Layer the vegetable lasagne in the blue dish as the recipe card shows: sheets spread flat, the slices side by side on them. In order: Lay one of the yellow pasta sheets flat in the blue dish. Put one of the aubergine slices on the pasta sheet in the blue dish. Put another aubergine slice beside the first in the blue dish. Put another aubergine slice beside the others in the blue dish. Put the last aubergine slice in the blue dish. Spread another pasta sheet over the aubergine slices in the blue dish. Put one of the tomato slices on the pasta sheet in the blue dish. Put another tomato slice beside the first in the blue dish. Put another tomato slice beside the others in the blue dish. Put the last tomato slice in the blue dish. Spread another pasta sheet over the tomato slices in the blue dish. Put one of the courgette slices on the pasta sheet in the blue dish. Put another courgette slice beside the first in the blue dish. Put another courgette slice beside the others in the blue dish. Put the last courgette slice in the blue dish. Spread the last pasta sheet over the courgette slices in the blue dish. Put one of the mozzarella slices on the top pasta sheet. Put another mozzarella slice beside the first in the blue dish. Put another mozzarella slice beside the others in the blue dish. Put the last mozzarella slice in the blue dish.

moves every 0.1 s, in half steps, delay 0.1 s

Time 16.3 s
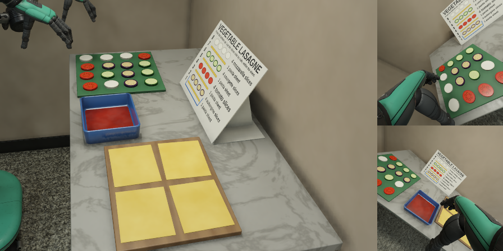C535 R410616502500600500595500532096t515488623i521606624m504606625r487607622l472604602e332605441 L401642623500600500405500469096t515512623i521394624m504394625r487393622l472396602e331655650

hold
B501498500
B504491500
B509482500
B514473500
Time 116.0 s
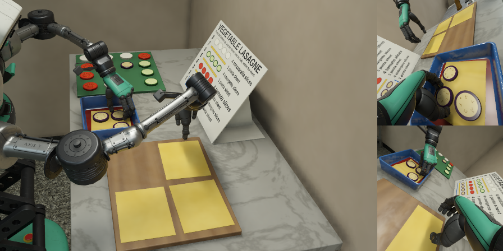C535 R509668481500600500478500598056t515511624i521582625m504582625r487583622l472584609e454639408 L454688528501600501417500556052t515489625i524421626m507422626r490457556l478458551e373641600

Lt500503500m500489499r500501504l500501503
L501500502m499490499r500502507l500502505
Lm499493499l500501503
Lr500500503
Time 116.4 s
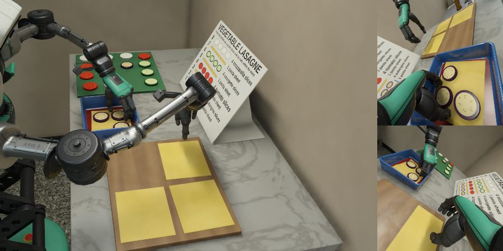C535 R509668481500600500478500598056t515511624i521582625m504582625r487583622l472584609e454639408 L454688528501600501417500556064t515492625i524414626m507413625r490459562l478460555e373641600

L503498500m498497500r500500502l500500502
L503496500r500500502
L504492502m498498500
Lr500501501l501501502
Lm499499500r500501501
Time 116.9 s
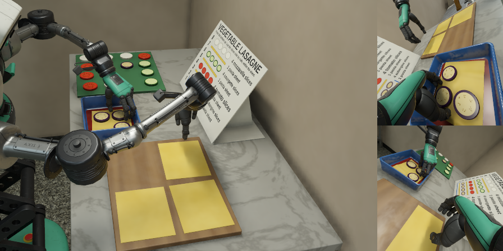C535 R509668481500600500478500598056t515511624i521582625m504582625r487583622l472584609e454639408 L454687528501600501417500556064t515492625i524414626m506411625r490459565l478460558e373641600

Lm499500500l501500501
L501498502
Lm499500500
L501496502m499501500
L498488501
L498472501
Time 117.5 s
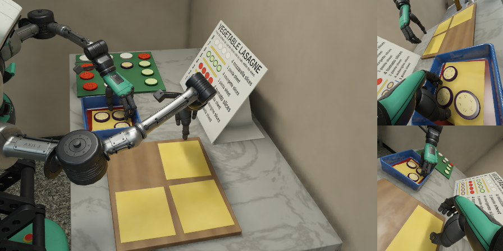C535 R509668481500600500478500598056t515511624i521582625m504582625r487583622l472584609e454639408 L454687528501600501417500556063t515492625i524414626m506413625r490460566l479461559e373640600

L500452503
L498436510m501501500
L497432527
L497440551
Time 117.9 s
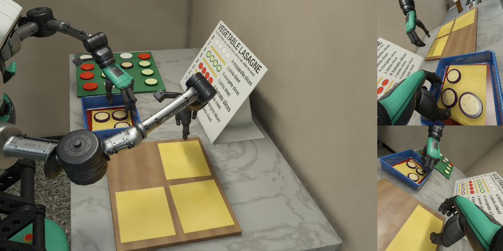C535 R509668481500600500478500598056t515511624i521582625m504582625r487583622l472584609e454639408 L454679529501600500417500556063t515492625i524414626m505413625r490460566l479461559e372638600

L496464575
L497488590498498501500
L494500596e445502511
L494500596
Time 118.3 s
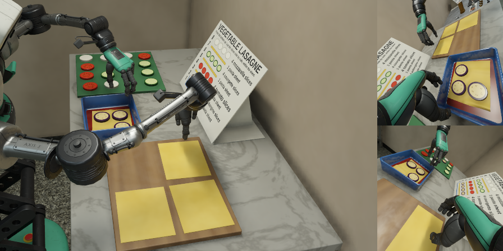C535 R509668481500600500478500598056t515511624i521582625m504582625r487583622l472584609e454639408 L453671542501600500417501555063t515492625i524414626m506414625r490460566l479461559e364637602

L489498594500498500500
L488502593
L491500596
L493502599
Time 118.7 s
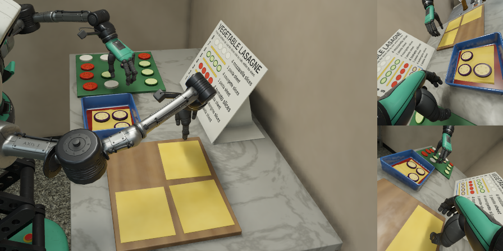C535 R509668481500600500478500598056t515511624i521582625m504582625r487583622l472584609e454638408 L452671561501600499416501554063t515492625i524414626m506414625r490460566l479461559e354638604

L495506600500498500500
L496506599
L495508597501498502500
L494508596501498502500
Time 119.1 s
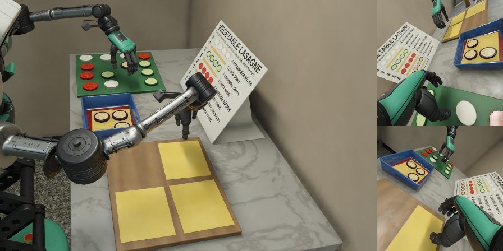C535 R509668481500600500478500598056t515511624i521582625m504582625r487583622l472584609e454638408 L450672584501600499415501553063t515492625i524414626m506414625r490460566l479461559e349639604

L492506597
L492502597500498500500
L493500599
L495504597500498500500
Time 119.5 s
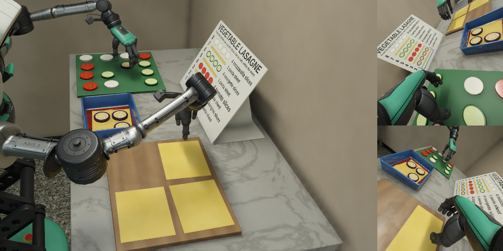C535 R509668481500600500478500598056t515511624i521582625m504582625r487583622l472584609e454638408 L449673603500600499415501552063t515492625i524414626m506414625r490460566l479461559e350640604

L494516593e518496500
L493530580
L496544554
L498552525
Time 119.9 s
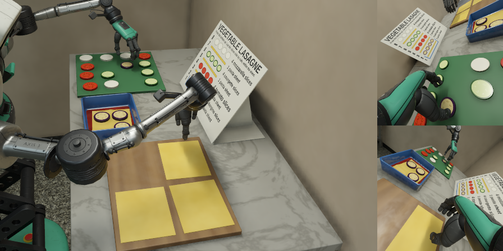C535 R509668481500600500478500598056t515511624i521582625m504582625r487583622l472584609e454639408 L448676620500600499414501552063t515492625i524414626m506414625r490460566l479461559e353640604

L499544508
L497528503
L497512500
hold
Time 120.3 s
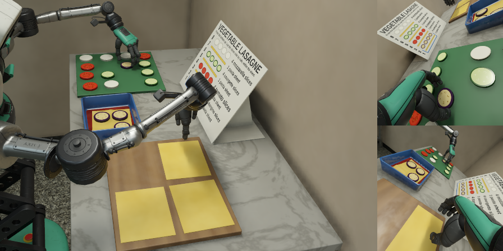C535 R509668481500600500478500598056t515511624i521582625m504582625r487583622l472584609e454639408 L447685623500600499414501552063t515492625i524414626m506414625r490460566l479461559e353642604

hold
hold
L500502500
L501506502
L501510502
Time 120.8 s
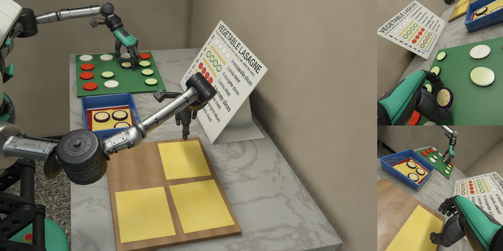C535 R509668481500600500478500598056t515511624i521582625m504582625r487583622l472584609e454639408 L447685623500600499414501552063t515492625i524414626m506414625r490460566l479461559e353642604

L500510500
L500508500
L501506502
L501504502
